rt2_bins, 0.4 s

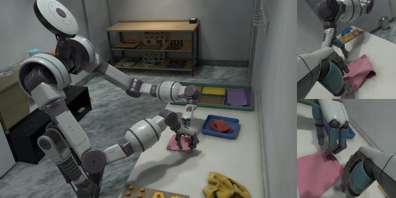R 727 -22 49, -5 -3 -100, 91 42 -5, 38, tips 22 30 153, 30 87 154, 6 90 154. L 721 109 63, -1 -20 -98, 3 98 -20, 31, tips 21 -32 153, 30 -84 154, 6 -84 155. Base. Camera 842 -1306 1024, -21 87 -45, 98 20 -7

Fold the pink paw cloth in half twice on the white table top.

0 129 129 111 129 129 129 171 128 129 128 128 128 128 128 126 128 129 119 104 128 128 128 181 128 128 128 128 128 128 128 128 128 128 128 128
